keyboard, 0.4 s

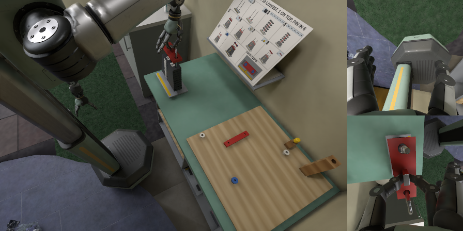R 3 588 785, -7 99 -13, -90 -12 -43, 0, tips 0 -8 144, 23 89 140, 0 9 146, -23 78 145. L -693 1156 722, -5 98 -20, 89 13 43, 126, tips 0 76 145, 23 -74 147, 0 -74 147, -23 -74 147. Base. Camera 1701, 2 86 51, 100 -2 0

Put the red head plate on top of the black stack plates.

R> f3
